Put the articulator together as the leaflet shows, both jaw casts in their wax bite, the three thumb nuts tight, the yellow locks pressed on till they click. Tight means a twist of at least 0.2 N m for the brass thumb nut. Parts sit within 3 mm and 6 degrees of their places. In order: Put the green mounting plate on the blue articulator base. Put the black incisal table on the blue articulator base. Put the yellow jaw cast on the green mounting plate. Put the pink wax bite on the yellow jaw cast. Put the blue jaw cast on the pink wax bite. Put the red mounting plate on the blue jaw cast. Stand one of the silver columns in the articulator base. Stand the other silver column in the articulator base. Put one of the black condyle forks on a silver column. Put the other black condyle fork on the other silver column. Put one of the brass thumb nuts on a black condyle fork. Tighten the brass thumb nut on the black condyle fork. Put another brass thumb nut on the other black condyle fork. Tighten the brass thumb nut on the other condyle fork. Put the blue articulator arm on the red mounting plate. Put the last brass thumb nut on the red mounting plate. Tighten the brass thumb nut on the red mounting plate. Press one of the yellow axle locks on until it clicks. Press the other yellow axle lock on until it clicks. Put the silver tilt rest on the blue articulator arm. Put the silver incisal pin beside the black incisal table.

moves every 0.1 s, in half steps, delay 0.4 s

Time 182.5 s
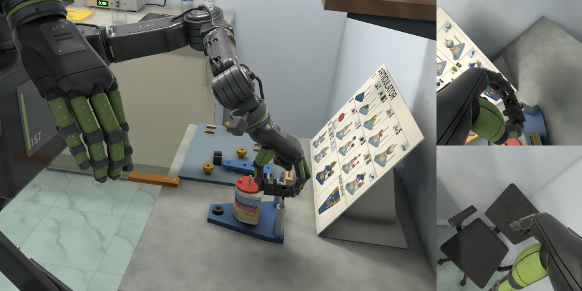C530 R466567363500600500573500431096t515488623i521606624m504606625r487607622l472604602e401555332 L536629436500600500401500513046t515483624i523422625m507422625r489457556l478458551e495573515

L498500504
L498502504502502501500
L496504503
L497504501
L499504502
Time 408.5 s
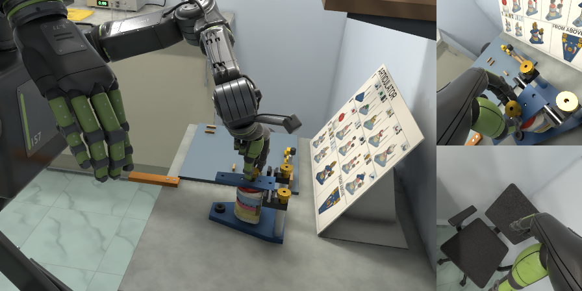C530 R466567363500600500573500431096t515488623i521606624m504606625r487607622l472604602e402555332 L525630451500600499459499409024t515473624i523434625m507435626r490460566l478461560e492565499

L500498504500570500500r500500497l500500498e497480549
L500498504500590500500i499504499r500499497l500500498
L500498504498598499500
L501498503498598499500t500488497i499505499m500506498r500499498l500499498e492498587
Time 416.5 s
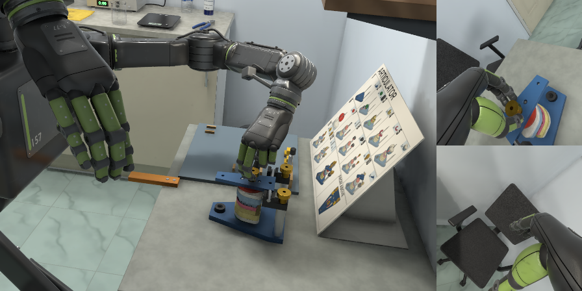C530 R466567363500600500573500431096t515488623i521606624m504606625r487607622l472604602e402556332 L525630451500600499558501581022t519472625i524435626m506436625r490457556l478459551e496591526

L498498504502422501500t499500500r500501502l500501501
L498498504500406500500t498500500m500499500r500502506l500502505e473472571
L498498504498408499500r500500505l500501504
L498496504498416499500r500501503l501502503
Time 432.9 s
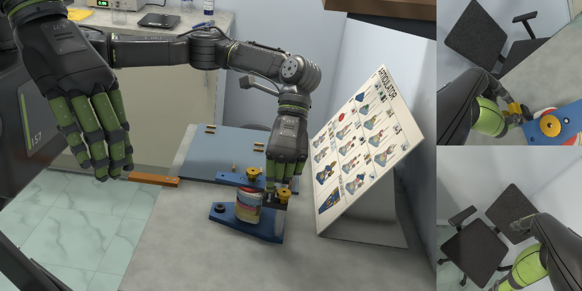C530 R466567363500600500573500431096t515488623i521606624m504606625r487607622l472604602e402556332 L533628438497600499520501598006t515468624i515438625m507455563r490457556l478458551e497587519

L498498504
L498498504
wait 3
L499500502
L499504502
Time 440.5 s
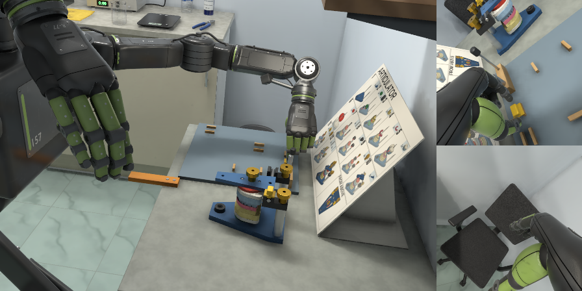C530 R466567363500600500573500431096t515488623i521606624m504606625r487607622l472604602e402556332 L555653509499600500513500599016t515475625i515431626m506457574r490460566l478461559e490598543

hold
Lt500494500i500507500
Lt500495500i500507500
Lt500499499i500503499
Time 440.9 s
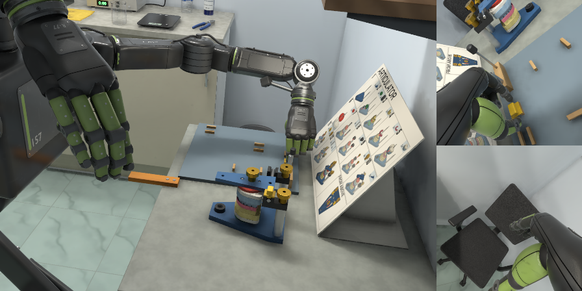C530 R466567363500600500573500431096t515488623i521606624m504606625r487607622l472604602e402556332 L555654509499600500513500599016t515475625i515431626m506457574r490460566l478461559e490599543

Lt501493498i502508497m500500499r500500499
Lt501486496i502514495m500500497r500500497l501500497
Lt502481494i503517494
Lm500500497r500500497
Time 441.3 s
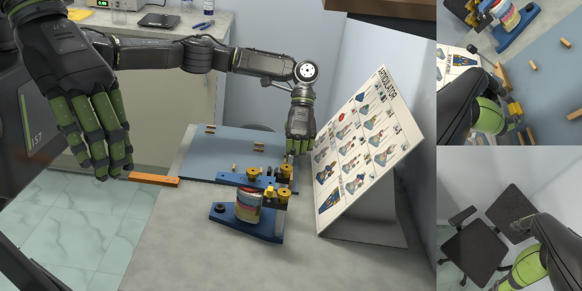C530 R466567363500600500573500431096t515488623i521606624m504606625r487607622l472604602e402556332 L555654509499600500513500599008t515470625i515438627m506457574r490460566l478461559e490599543

Lm500500497r500500497l501500498
Lm500500497r500500497l501500498
Li502517494m500500497r500500497l500500498
Lm500500497r500500497l500500498
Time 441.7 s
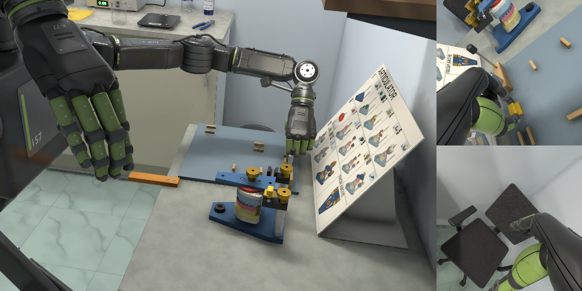C530 R466567363500600500573500431096t515488623i521606624m504606625r487607622l472604602e402556332 L555654509499600500513500599006t515469624i516439625m506457572r490460563l479461557e490599543

hold
Lm500500497r500499498l500499498
L497494501
L497488501
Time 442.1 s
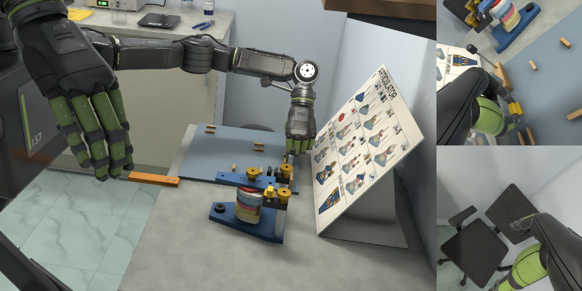C530 R466567363500600500573500431096t515488623i521606624m504606625r487607622l472604602e402556332 L555654509499600500513500599006t515469624i516439625m506456568r490460560l479461554e490599543

L498482499m500499498r499499499l500499499
L498478499
L497478501
L497482501r500499499
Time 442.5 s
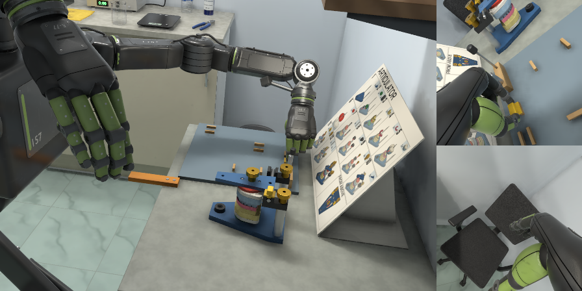C530 R466567363500600500573500431096t515488623i521606624m504606625r487607622l472604602e402556332 L555654509499600500513500599006t515468624i515439625m507456565r490459558l479460552e490599543

hold
hold
hold
L496478498
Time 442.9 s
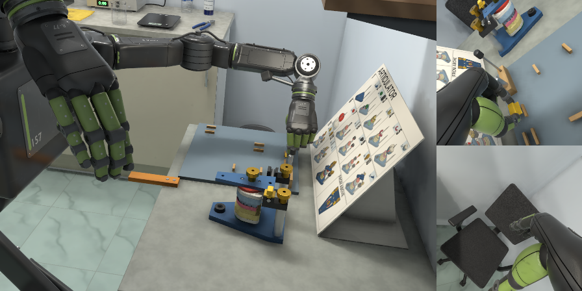C530 R466567363500600500573500431096t515488623i521606624m504606625r487607622l472604602e402556332 L555650509499600500513500599006t515468624i515439625m507455563r490459557l478459551e490598544

L494456493
L490434480500502500500
L484424464
L475430444500502500500e502466501
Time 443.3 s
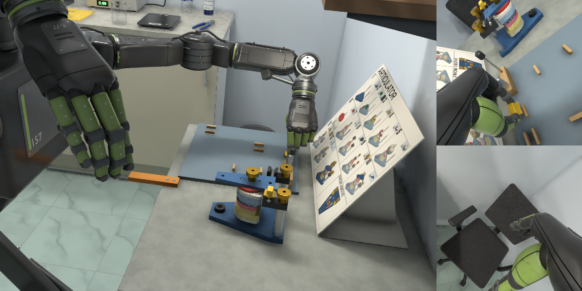C530 R466567363500600500573500431096t515488623i521606624m504606625r487607622l472604602e402556332 L555649509499600501513500599006t515468624i515439625m507455563r490458556l478459551e490597544

L470446428500504500500
L467462416499504502500
L465476410499504502500
L465482410499504502500
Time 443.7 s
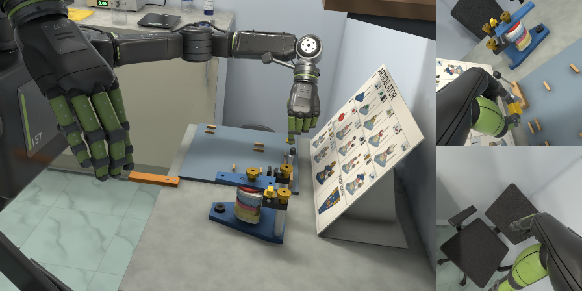C530 R466567363500600500573500431096t515488623i521606624m504606625r487607622l472604602e402556332 L553635502499600500514500599006t515468624i515439625m507455563r490458556l478459551e489592545

L465484410499504502500e510488474
L464486412499504502500
L466490418497504501500
L474506437498504499500
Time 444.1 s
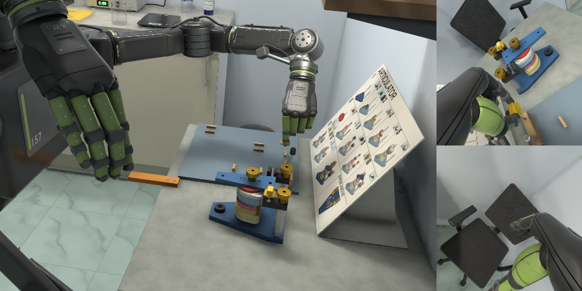C530 R466567363500600500573500431096t515488623i521606624m504606625r487607622l472604602e402556332 L546628484498600501517500599006t515468624i515439625m507455563r490458556l478459551e490588543

L484518464
L492512485
L498502499
hold
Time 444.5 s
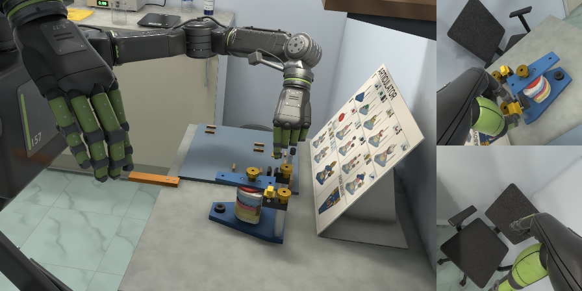C530 R466567363500600500573500431096t515488623i521606624m504606625r487607622l472604602e402556332 L539626465497600500520500598006t515468624i515439625m507455563r490458556l478459551e493587537

hold
hold
hold
L498498504
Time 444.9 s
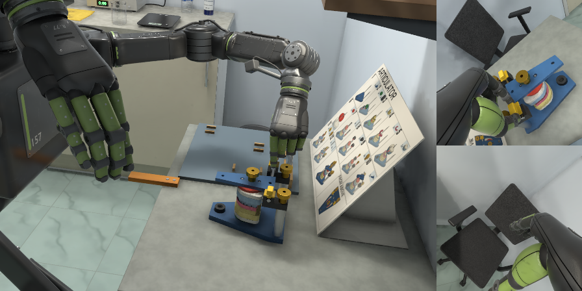C530 R466567363500600500573500431096t515488623i521606624m504606625r487607622l472604602e402556332 L537628461497600500521500598006t515468624i515439625m507455563r490458556l478459551e493588535

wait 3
L499500502
L499502502499500502500
L497504501
L497504501
L499504502
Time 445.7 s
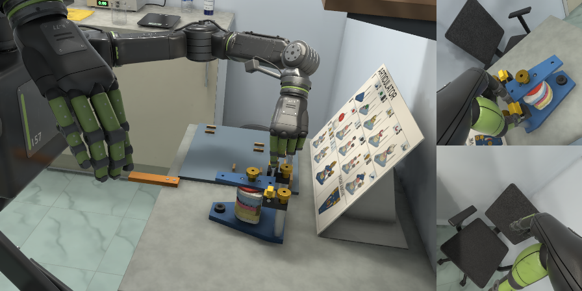C530 R466567363500600500573500431096t515488623i521606624m504606625r487607622l472604602e402556332 L537628461498600500521501598006t515468624i515439625m507455563r490458556l478459551e493588535

L499504502
L497506501
L497508501
L498508504
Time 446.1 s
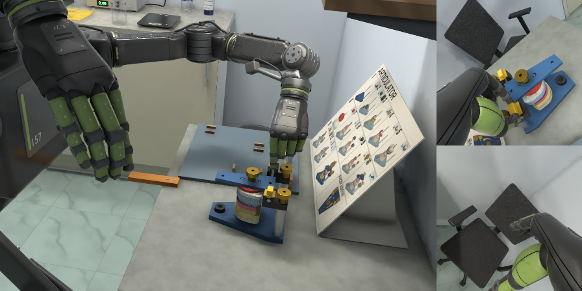C530 R466567363500600500573500431096t515488623i521606624m504606625r487607622l472604602e402556332 L537629461497600500521501598006t515468624i515439625m507455563r490458556l478459551e493589535

L498506504
hold
L499504502
hold
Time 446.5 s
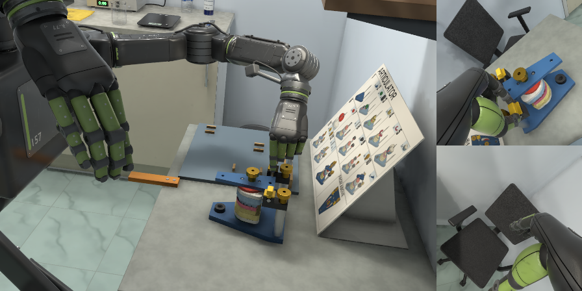C530 R466567363500600500573500431096t515488623i521606624m504606625r487607622l472604602e402556332 L537631461497600500521501598006t515468624i515439625m507455563r490458556l478459551e493590535

hold
L498500504
L498496504
hold
L499496502
hold
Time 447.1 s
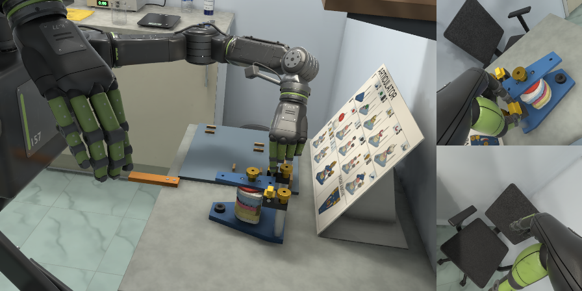C530 R466567363500600500573500431096t515488623i521606624m504606625r487607622l472604602e402556332 L537631461497600499521501598006t515468624i515439625m507455563r490458556l478459551e493590535

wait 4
L498494504
hold
hold
L499496502t501487496i502514495r500499500
L499498502t501496499i501505499
Lt500501500i500499500r500501500
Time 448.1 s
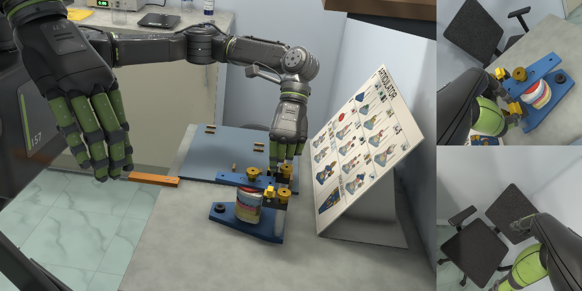C530 R466567363500600500573500431096t515488623i521606624m504606625r487607622l472604602e402556332 L537631461497600500521501598006t515468624i515439626m507455563r490458556l478459551e493590535

Lt500503500i500497500r500501500
Lt500505500i500495500
Lt500508500i500491499m500501505r500500503l500500503
Lt500506500i500494499m500501504r500501504l500501503
L497496501t500503500m500500506r500501507l500502506
L497488501m500500506e497488501
L498476504500498500500m500500506r500500504l500500503
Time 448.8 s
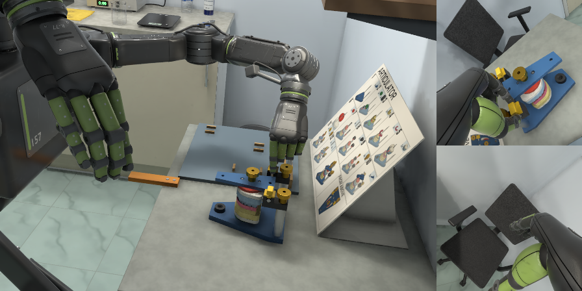C530 R466567363500600500573500431096t515488623i521606624m504606625r487607622l472604602e402556332 L538631462497600500521501598011t515471624i515435626m507455563r490458556l478459551e493590535

L503462517500488500500r500500502l501500502
L512452535500474500500t500495500i500503500m500500502r500500502l501500502
L526470563501452498500
L539496587501432498500i500503500
